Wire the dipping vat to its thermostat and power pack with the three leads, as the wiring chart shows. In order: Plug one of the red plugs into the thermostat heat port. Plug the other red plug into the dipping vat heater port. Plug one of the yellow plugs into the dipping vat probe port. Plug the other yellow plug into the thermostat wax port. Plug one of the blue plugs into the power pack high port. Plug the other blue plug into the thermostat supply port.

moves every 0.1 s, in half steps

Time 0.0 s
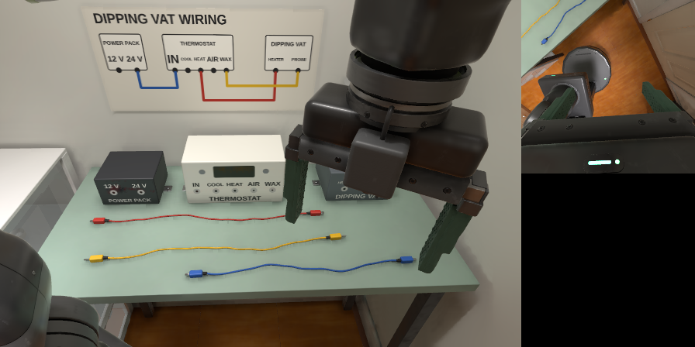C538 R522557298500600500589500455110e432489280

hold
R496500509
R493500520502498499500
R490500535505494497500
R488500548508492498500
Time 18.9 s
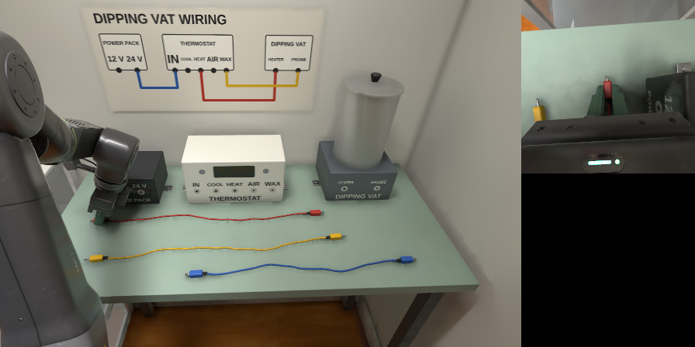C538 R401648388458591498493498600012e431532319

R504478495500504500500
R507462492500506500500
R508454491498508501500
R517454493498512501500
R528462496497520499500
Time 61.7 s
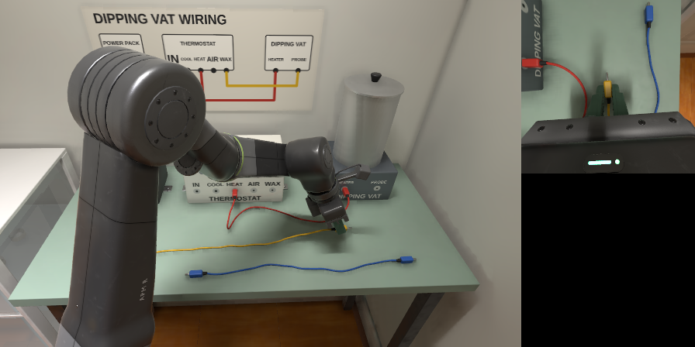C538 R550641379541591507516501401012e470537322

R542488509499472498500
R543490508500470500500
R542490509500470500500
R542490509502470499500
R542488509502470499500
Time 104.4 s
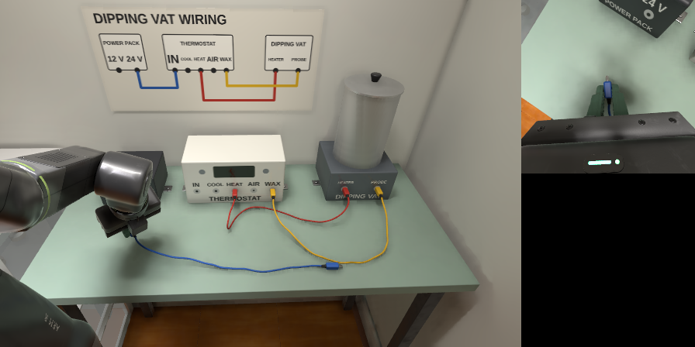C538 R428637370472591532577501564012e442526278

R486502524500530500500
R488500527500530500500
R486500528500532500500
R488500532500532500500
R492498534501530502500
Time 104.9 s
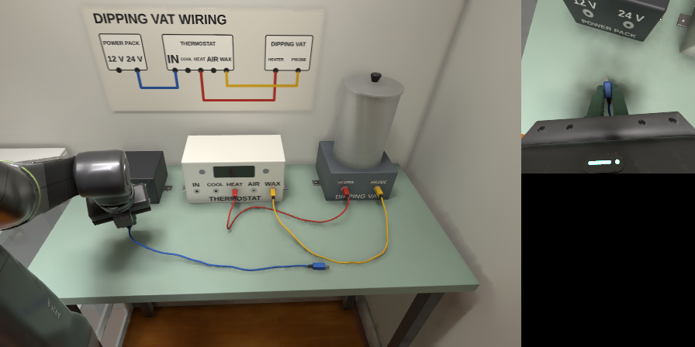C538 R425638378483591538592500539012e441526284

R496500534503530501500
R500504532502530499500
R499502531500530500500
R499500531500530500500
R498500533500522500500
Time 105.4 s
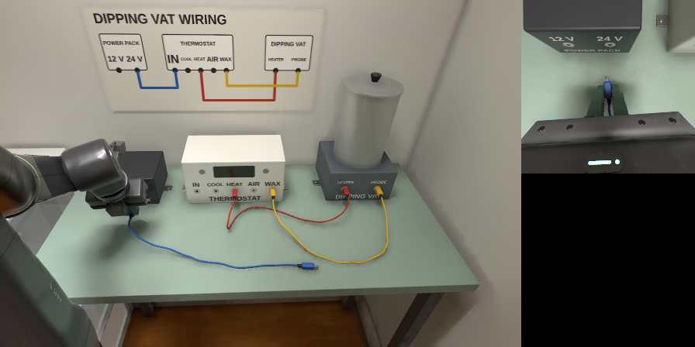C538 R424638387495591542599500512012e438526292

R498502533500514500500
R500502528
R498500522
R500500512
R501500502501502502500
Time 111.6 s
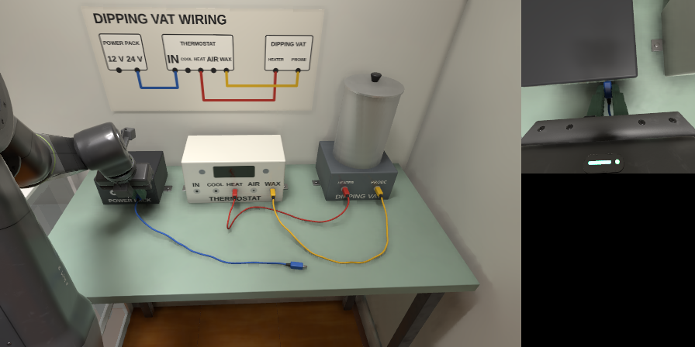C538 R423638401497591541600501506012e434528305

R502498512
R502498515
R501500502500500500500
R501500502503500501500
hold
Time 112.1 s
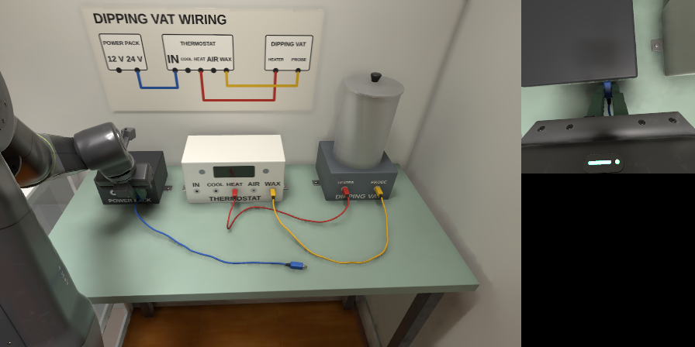C538 R423638401497591541600501506012e434528305

hold
hold
hold
R501498502502500499500
hold
hold
hold
hold
R502498499
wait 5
R503498496
hold
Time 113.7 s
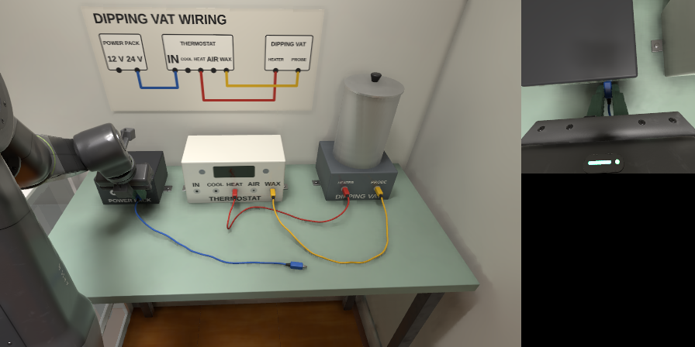C538 R423638401497591542600501506012e434528305

hold
R502498495
hold
R503498494
hold
R501498497500500500500
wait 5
R502498499500500500516
hold
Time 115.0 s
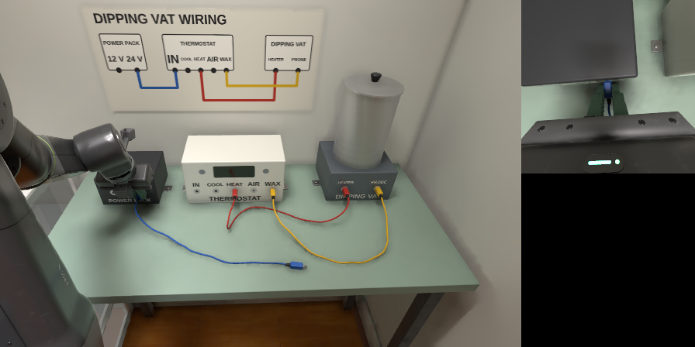C538 R423638401497591542600500506012e434528305

hold
hold
hold
R501500497
hold
R502500499
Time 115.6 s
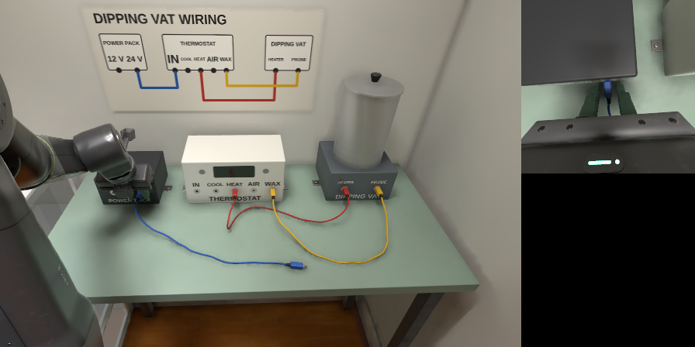C538 R424639401497591542600500506028e434528304

hold
hold
R501488493
R499476487
R500464479
R504456475500502500500
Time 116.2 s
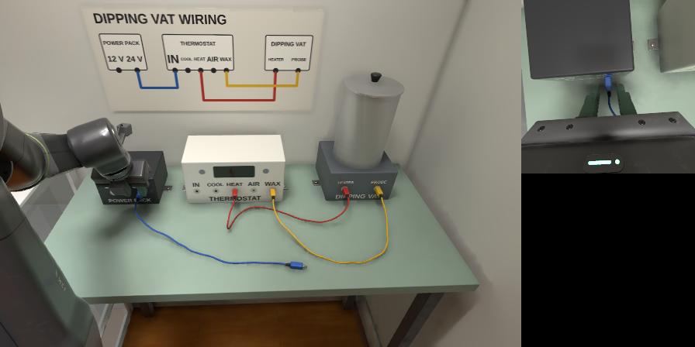C538 R424634399497591542600500506028e435527300

R527464475500510500500
R553476477500520500500
R566484479500524500500
R569484480500524500500
R568486482500526500500
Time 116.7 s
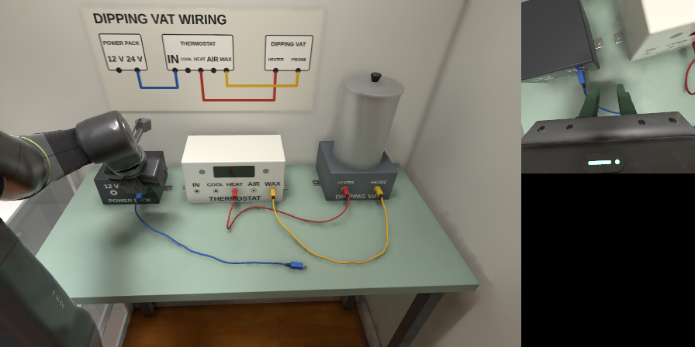C538 R439627392505591542599501487028e440526289

R571488483499526498503
R573488482499526498500
R573486482500526500500
R570486481500526500500
R567488481499526498503
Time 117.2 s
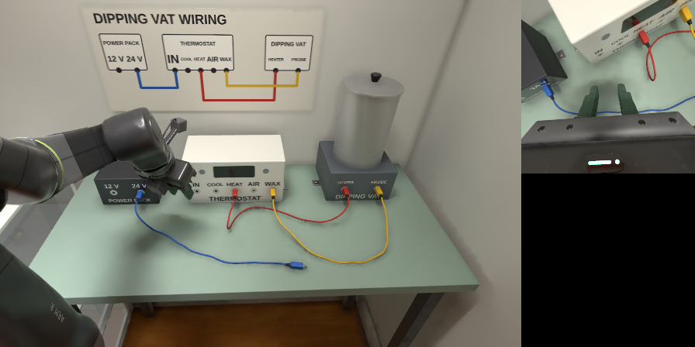C538 R458623387515591539593501463031e441526284

R564494483501526497496
R559500483502528499500
R555504483500530500500
R552506482499532498500
R551508480499532498500
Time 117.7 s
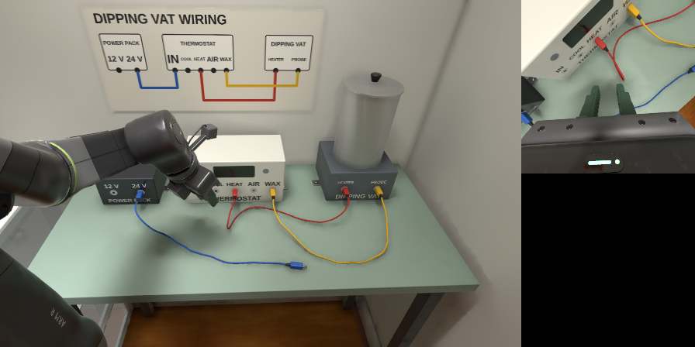C538 R473624382526591533579500439027e441526284

R550506479500532500500
R552506478500530500500
R552508478500530500500
R550508479499532498500
R551508480499532498500
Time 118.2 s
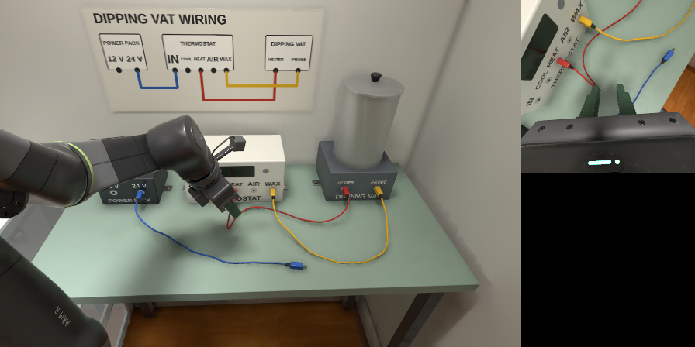C538 R486626377533591525560500420027e442526287

R549506481500530500500
R548504480500530500500
R546504476499530498500
R547504473499532498500
R549502472502532499500
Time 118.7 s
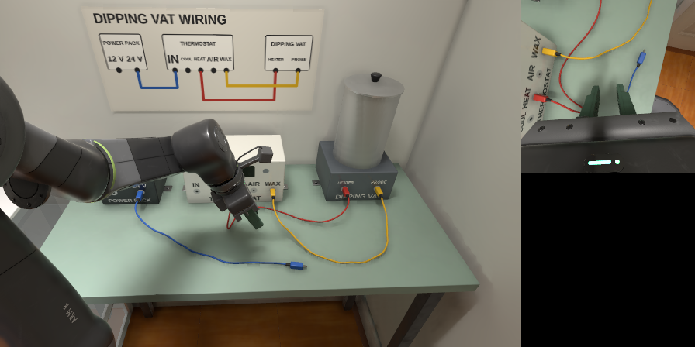C538 R501628370540591513531500405027e444526292

R551502472502530499500
R550504474499530498500
R548508475499530498500
R545516474500530500500
R543524471500528500500
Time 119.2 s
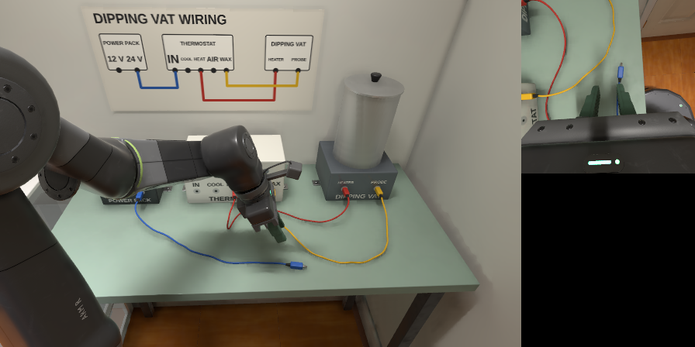C538 R514631363542591502503501400027e447527297

R539532471500524500500
R533536472500522500500
R524530477499516498500
R515522482499512498500
R507510492
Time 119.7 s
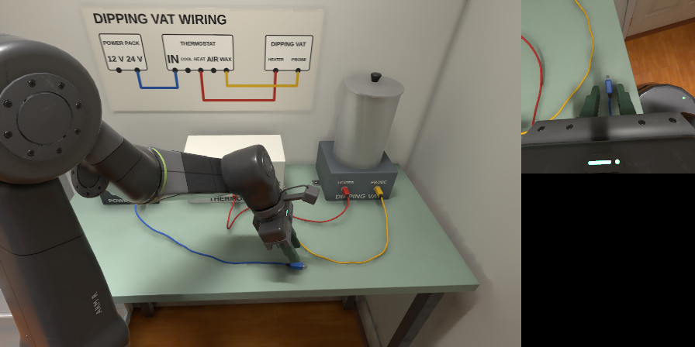C538 R521638357542591495487500401027e452528304

hold
hold
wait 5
R498502501
R498506501
R498510501
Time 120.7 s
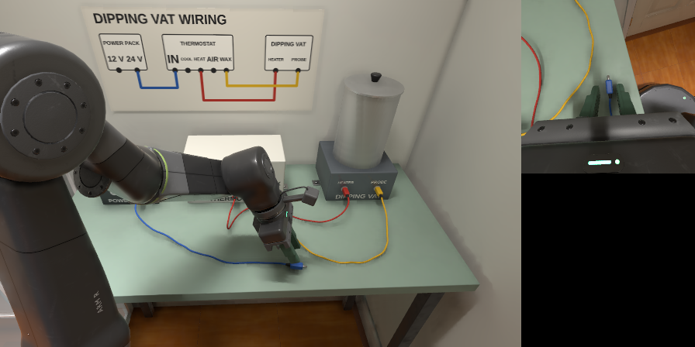C538 R521639357542591495487500401027e452528304

R500512500
R502512499
R501510497
R501510497500498500500
R502510499
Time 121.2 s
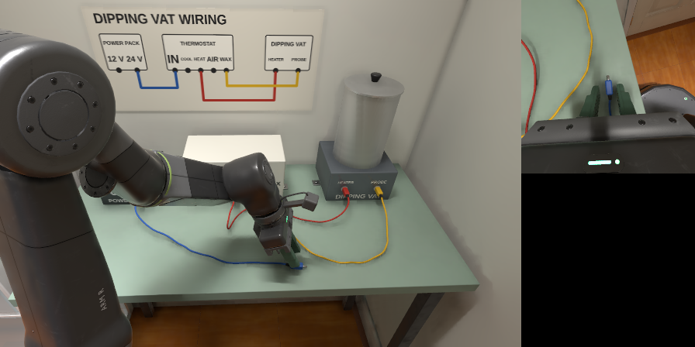C538 R521643357542591495488500401027e453529306

R501510502
R499510503
R500510500
R500508500
R500510500
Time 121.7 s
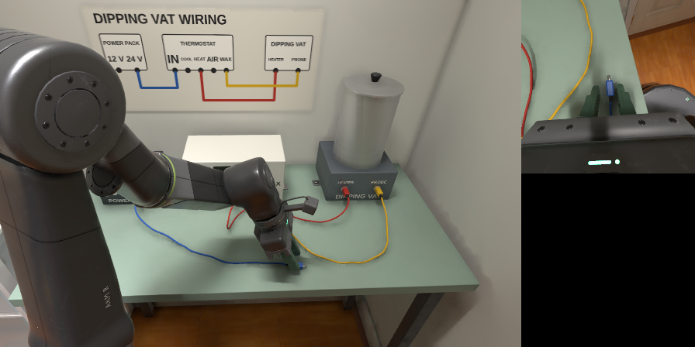C538 R521645358542591495488500401027e455530309

R499512498
R499512498
R500510500
R500508500
hold
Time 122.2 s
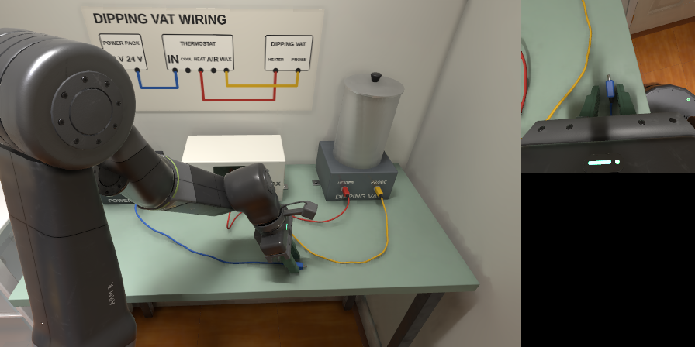C538 R522648358542591495488500401027e456530311

R499500498
hold
hold
R500498500500500500473
hold
R499500498
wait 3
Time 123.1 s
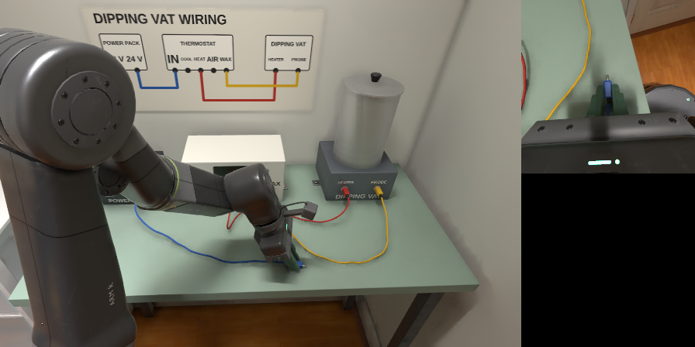C538 R522649357542591495488500401012e456530311

hold
hold
R499490498500498500500
R497478499500494500500
R493466499500492500500
R490462503500488500500
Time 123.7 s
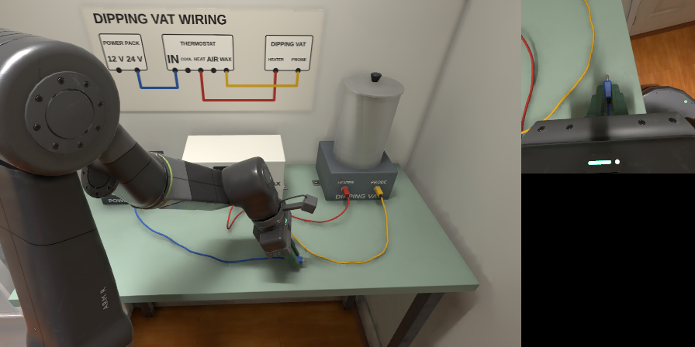C538 R521643358542591497493500400012e454529307

R484464509500482500500
R478470515500478500500
R473480517500474500500
R470486517500470500500
R468488516500470500500
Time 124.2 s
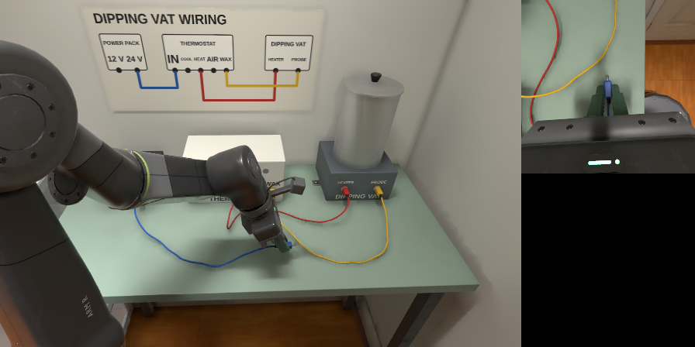C538 R514637362542591507517500401012e449527300

R470486517501470502500
R469486518501470502500
R468486516500470500500
R468486516500470500500
R469486518500470500500
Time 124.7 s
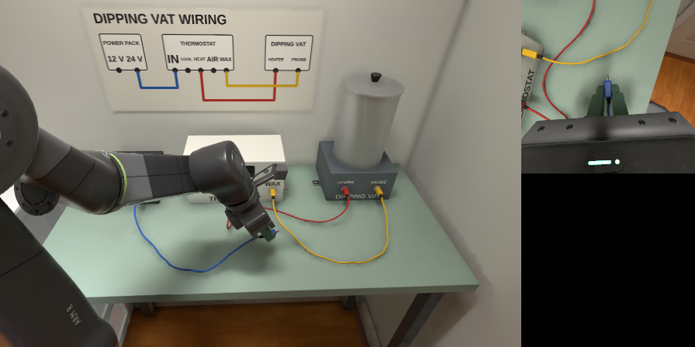C538 R505633367538591518544500410012e445526293

R469488515500470500500
R468490516500470500500
R466490517501470502500
R464490518501470502500
R461494517500470500500
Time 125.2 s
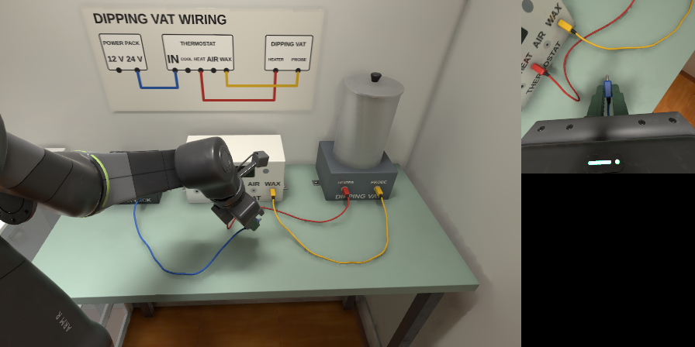C538 R496631371531591529567500426012e443526288

R458498515500470500500
R457502513500470500500
R456502516500470500500
R455502518501470502500
R457502517501468502500
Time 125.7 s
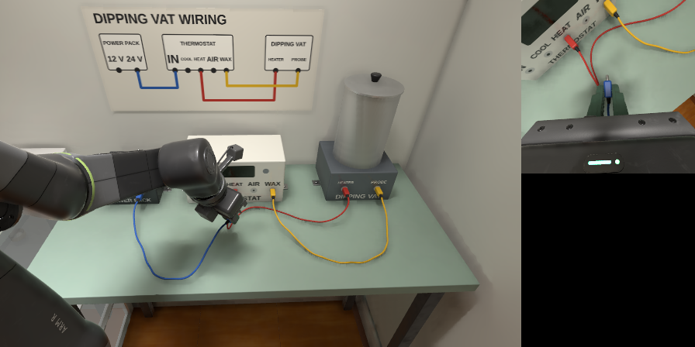C538 R485631375523591536584500446012e442526285

R460502515500468500500
R460500515500470500500
R459500516500470500500
R455502518499470503500
R454504517499470503500
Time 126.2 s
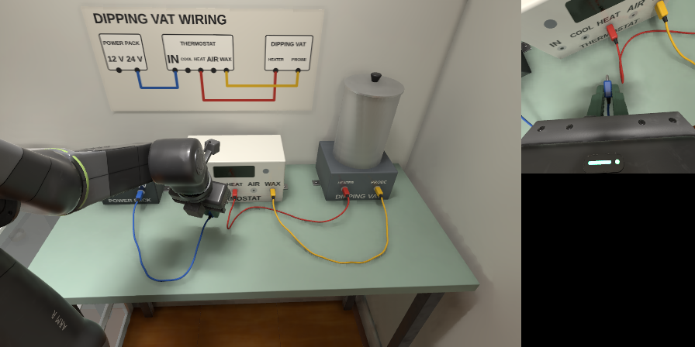C538 R474632380511591541596500473012e442526285

R458504515500470500500
R463508521500472500500
R467516530500476500500
R470522536500478500500
R470524536501480502500
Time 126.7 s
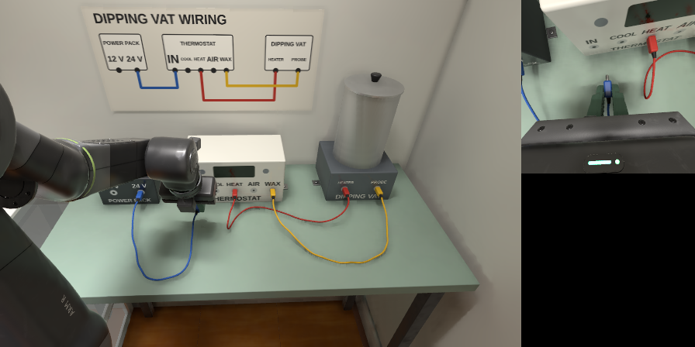C538 R463636388500591542600500499012e442526292

R476520534501484502500
R485512534500490500500
R492506527
R496504521
hold
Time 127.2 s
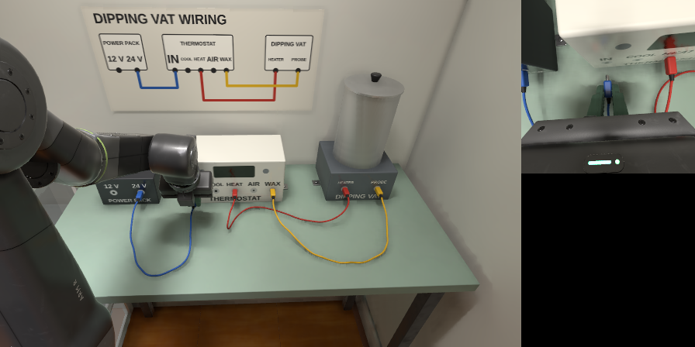C538 R460639396498591542600500505012e442527301

hold
hold
hold
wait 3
R503500501
R502500503
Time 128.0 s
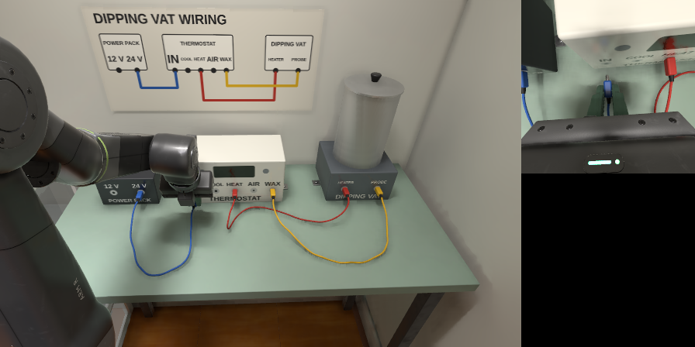C538 R460639396498591542600500505012e442527302

R500500504
R501498506
R500500509
R500500509
R499500507
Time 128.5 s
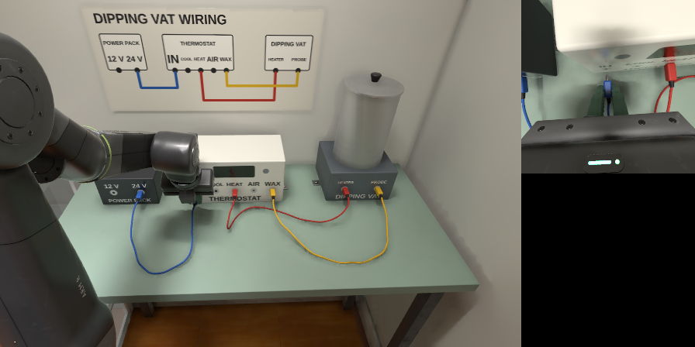C538 R460639398498591542600500505012e442528304

R500498504
hold
R500500500
R500500500
hold
hold
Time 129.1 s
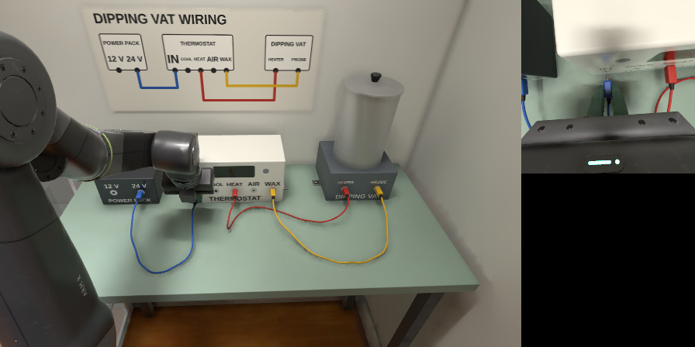C538 R460639399498591542600500505012e442528304

R500498500
R499498503
R499500503
R499500503
hold
R501498502
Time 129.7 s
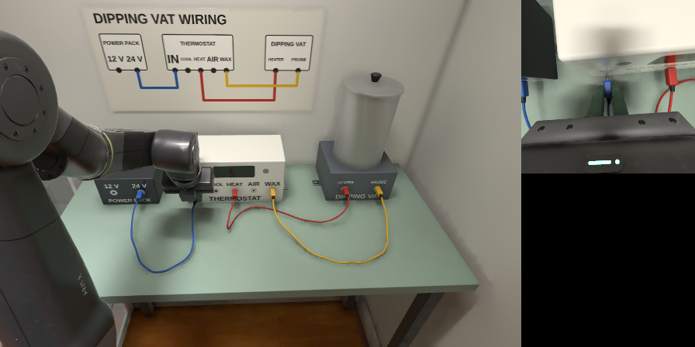C538 R460639400498591542600500505012e442528305

R501498502
R499498503
R500500504
R500500504
hold
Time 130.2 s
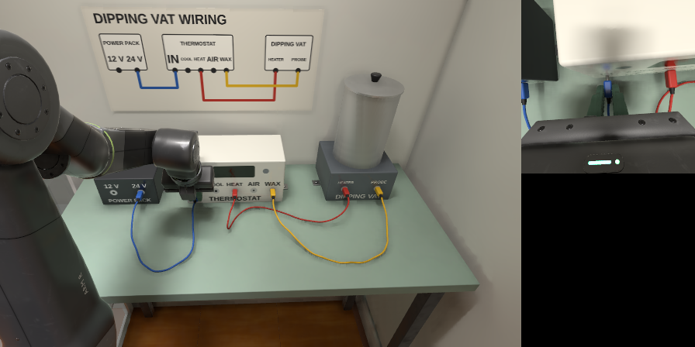C538 R460639401497591542600500505012e442528306

R499500503
R500500504
R500502504
R500502504
R500500500
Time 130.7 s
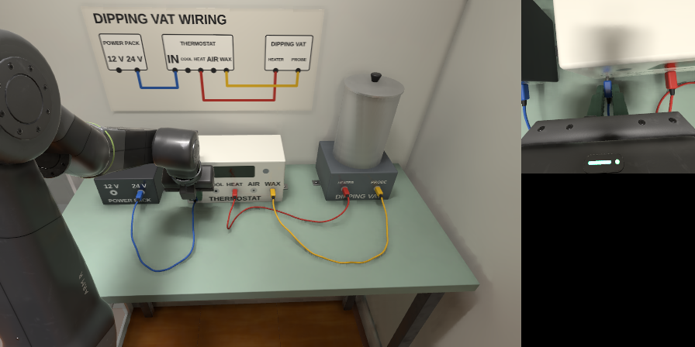C538 R460639401497591542600500505012e442528306

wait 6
R501502502
R500502504
hold
R499500507
hold
